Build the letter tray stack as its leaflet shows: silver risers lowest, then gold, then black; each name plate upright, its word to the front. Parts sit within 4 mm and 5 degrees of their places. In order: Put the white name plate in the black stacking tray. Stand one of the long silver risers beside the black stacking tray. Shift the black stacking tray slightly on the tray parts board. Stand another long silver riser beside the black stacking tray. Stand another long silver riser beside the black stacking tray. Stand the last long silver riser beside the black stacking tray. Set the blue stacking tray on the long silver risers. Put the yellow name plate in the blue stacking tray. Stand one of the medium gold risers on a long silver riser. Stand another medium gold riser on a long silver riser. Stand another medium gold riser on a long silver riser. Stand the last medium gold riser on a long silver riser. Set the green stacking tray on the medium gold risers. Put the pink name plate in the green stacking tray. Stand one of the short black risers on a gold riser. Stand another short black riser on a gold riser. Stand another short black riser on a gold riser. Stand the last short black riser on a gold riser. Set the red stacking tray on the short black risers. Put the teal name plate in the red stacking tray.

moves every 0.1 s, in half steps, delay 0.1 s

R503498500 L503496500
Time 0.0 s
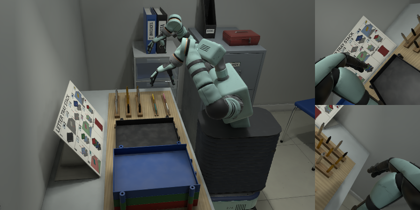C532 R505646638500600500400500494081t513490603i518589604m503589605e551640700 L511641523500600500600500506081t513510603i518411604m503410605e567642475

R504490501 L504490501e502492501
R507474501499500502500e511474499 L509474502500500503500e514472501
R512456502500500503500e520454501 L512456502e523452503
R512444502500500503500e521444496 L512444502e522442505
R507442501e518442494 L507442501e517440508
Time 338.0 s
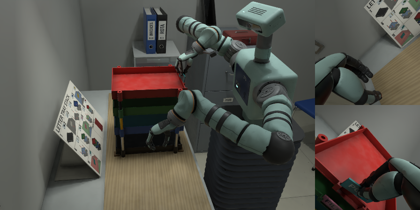C532 R533628524489599498402489486000t513533605i517543606m504546605e540592599 L506655430499600501597500523028t512481605i517440605m503441605e589621392

R503494502500506500500
R503492502500510497500
R503492502498512496500
R503496502498514496500e503492492
R503496502498512496500
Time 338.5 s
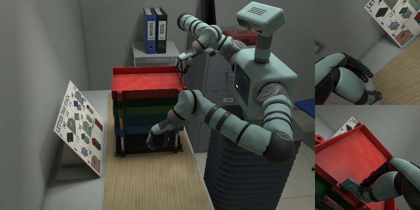C532 R533627524492600498400492496000t513533605i517543606m504546605e541589598 L507655430499600501597500523028t512481605i517440605m503441605e589622391

R503498502499510494500
R503498502500508497500
R503498502
R503498502500502500500
R502498504
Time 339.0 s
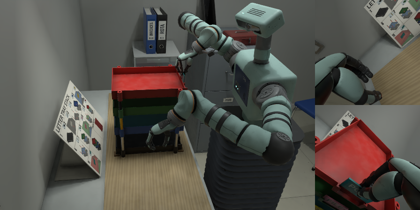C532 R533627524494600499400494501000t513533605i517543606m504546605e542587597 L506655430499600501597500523028t512481605i517440605m503441605e589622391

hold
hold
hold
R503498502498498499500
R503500502500498497500
hold
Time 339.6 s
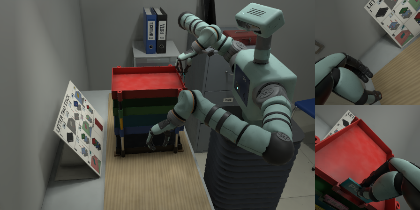C532 R533627524495600498400495501000t513533605i517543606m504546605e542587597 L506655430499600501597500523028t512481605i517440605m503441605e589622391

Rt504515494i500495497m500497499
R503498502
R502500501
R502502501
R503502502
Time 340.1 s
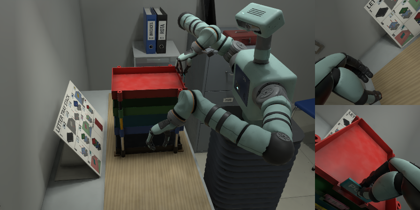C532 R533628524495600499400495501000t513533605i518543606m504546605e542588597 L506655430499600501597500523028t512481605i517440605m503441605e589622391

R503502502
R502504504
R502506504
R503506502
R503506500
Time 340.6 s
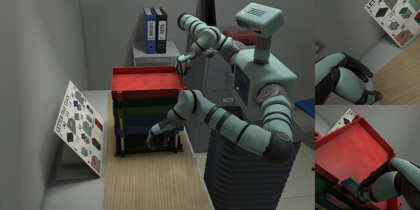C532 R533630524495600498400495501000t513533605i518543606m504546605e541589597 L506655430499600501597500523028t512481605i517440605m503441605e589622391

R502508501
R502498501
hold
hold
R503498502
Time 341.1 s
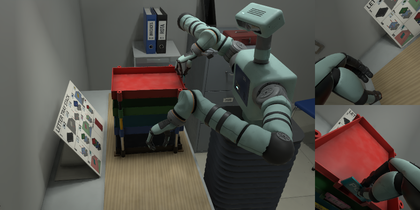C532 R533630524495600499400495501000t513533605i518543606m504546605e541589597 L506655430499600501597500523028t512481605i517440605m503441605e589622391

hold
hold
hold
hold
hold
R503498502503502500500
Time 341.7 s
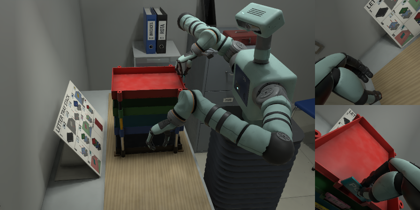C532 R533630524495600499400495501000t513533605i518543606m504546605e541589597 L506655430499600501597500523028t512481605i517440605m503441605e589622391

R502496504506502502500
R503494502506500502500
R503494502507500501500
R503494502509500502500
R503494502509500502500
